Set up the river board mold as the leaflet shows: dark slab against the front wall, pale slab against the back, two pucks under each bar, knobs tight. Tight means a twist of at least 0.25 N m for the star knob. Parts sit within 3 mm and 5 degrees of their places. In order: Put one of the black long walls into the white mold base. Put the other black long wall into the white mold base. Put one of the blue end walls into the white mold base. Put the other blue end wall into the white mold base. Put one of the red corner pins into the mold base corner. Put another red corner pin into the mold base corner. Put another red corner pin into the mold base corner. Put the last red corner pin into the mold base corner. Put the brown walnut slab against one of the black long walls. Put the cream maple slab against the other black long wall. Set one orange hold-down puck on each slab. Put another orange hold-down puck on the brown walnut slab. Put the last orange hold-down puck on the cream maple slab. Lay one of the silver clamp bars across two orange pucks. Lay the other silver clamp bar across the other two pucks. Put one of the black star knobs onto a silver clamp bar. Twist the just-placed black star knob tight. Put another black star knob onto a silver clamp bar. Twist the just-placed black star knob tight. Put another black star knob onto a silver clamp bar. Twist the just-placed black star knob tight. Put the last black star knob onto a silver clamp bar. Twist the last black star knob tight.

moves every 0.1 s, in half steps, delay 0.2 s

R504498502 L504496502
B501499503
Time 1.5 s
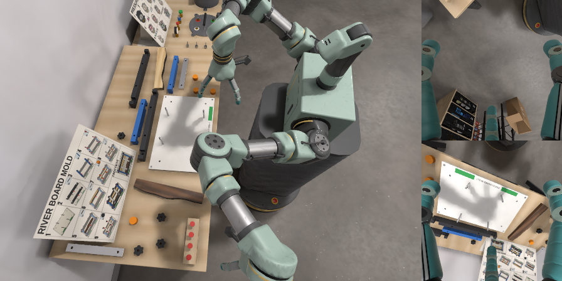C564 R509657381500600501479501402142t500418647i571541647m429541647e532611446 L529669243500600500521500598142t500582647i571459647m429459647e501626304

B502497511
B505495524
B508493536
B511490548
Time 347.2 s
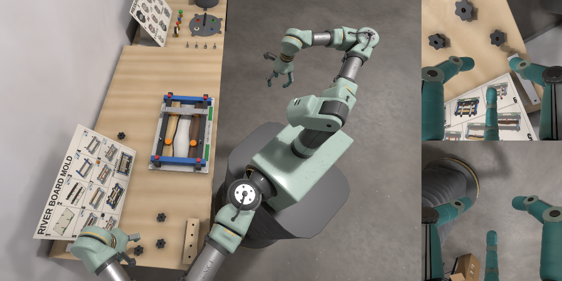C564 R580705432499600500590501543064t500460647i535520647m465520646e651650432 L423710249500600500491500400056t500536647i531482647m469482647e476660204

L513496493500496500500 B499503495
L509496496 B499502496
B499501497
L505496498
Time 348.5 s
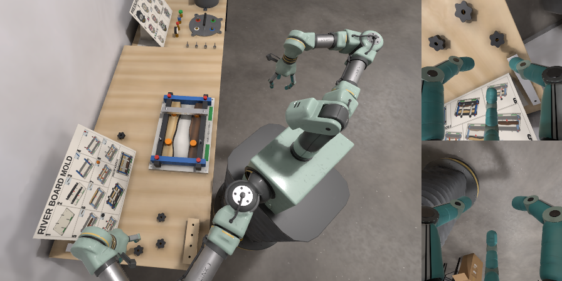C564 R583705429499600500591501541064t500460647i535520647m465520646e654650428 L423710249501600500491500400056t500536647i531482647m469482647e475660203

L482508488500530500500i501499500
L479508484500536500500
L476508485500540500500t500501500m499499500
L476510485500542500500
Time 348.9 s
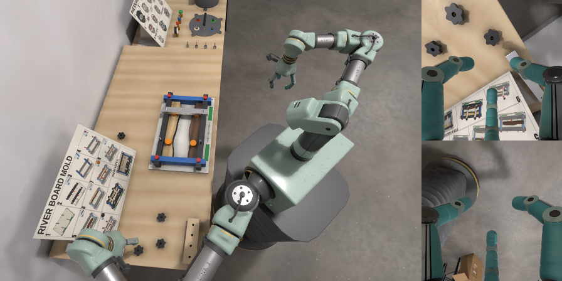C564 R583705429499600500591501541064t500460647i535520647m465520646e654650428 L420712247501600500476500403057t500537647i532482647m469482647e474659203

L475512482502544501500i501499500
L475512482501544503500
L475512482500544500500t500501500m499499500
L474512484499544502500i501500500e486502509
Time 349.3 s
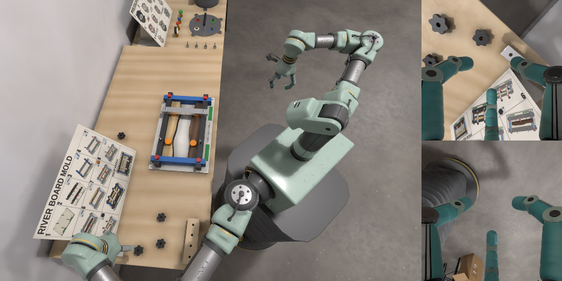C564 R583705429499600500591501541064t500460647i535520647m465520646e654650428 L415714245501600500453500412059t500538647i532481647m468481647e473658204

L474512486500544500500t500501500m498499500
L474512486500542500500
L474512486500542500500t500501500i501499500
L474514486500542500500
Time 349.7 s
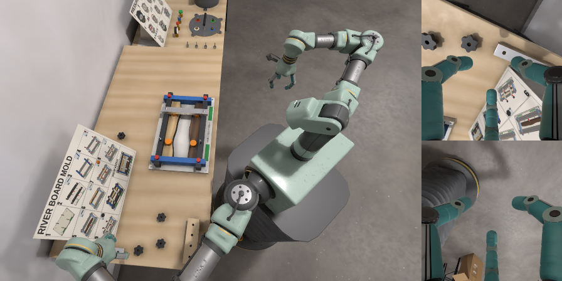C564 R583705429499600500591501541064t500460647i535520647m465520646e654650428 L411716242501600500432500426061t500539647i533481647m467480647e471657205

L474516486501544503500
L476524485501540503500
L481532485499534502500
L485544490500522500500
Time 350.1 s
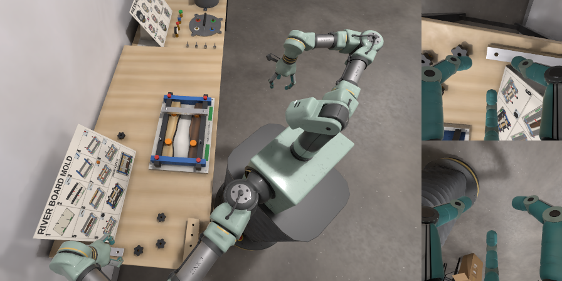C564 R583705429499600500591501541064t500460647i535520647m465520646e654650428 L406719240501600500416501445063t500539647i534480647m466480647e468657207

L487552495500512500500
L491558500e485518510
L493558501
L493550501
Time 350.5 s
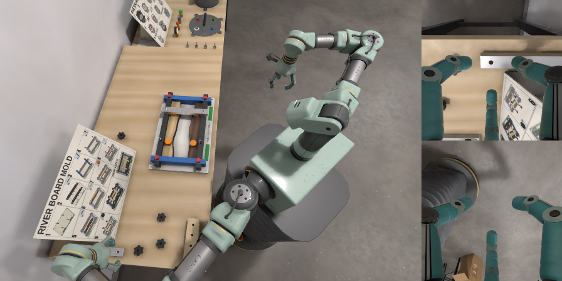C564 R583705429499600500591501541064t500460647i535520647m465520646e654650428 L403726239501600500410501456063t500539647i534480647m466480647e466658209

L493540501
L496528500
L498518499
L500508500
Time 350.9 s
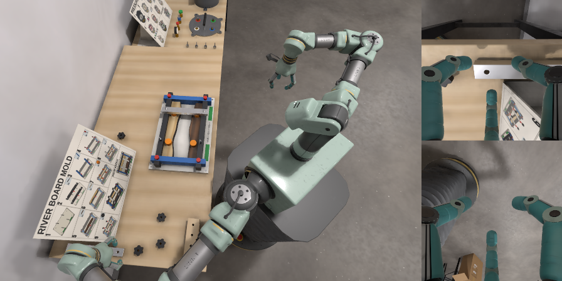C564 R583705429499600500591501541064t500460647i535520647m465520646e654650428 L401736239501600500410501456063t500539647i534480647m466480647e464660211

L502502501
hold
hold
hold
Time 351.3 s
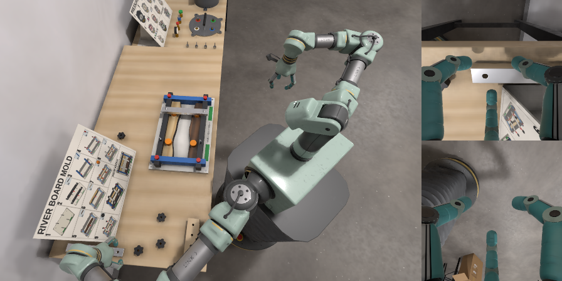C564 R583705429499600500591501541064t500460647i535520647m465520646e654650428 L401738239501600500410501456063t500539647i534480647m466480647e463661211

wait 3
L502496501
hold
hold
L502500501
L500506500
L500510500
L499514497
L499516497
